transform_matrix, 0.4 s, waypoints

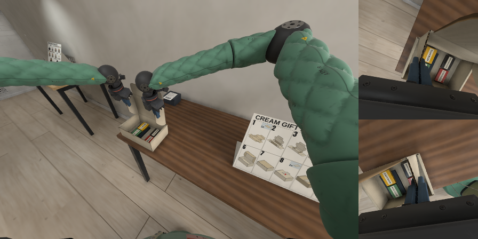R 655 123 196, 12 -9 -99, -62 -79 -1, 2. L 757 314 201, 26 -9 -96, -33 -94 0, 2. Base. Head 0 41. Camera 149 3 620, 74 0 -67, 0 -100 0
right matrix: 0.775 -0.619 0.125 0.655 -0.613 -0.785 -0.089 0.123 0.153 -0.007 -0.988 0.196; gripper: 0.002
left matrix: 0.909 -0.328 0.258 0.757 -0.315 -0.945 -0.093 0.314 0.275 0.003 -0.962 0.201; gripper: 0.002
base: 0.000 0.000 0.000
head: 0.000 0.721

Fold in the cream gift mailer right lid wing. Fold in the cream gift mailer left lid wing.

right matrix: 0.714 -0.619 0.328 0.630 -0.587 -0.784 -0.203 0.137 0.383 -0.047 -0.923 0.180; gripper: 0.000
left matrix: 0.832 -0.324 0.449 0.733 -0.261 -0.945 -0.198 0.329 0.489 0.048 -0.871 0.184; gripper: 0.000
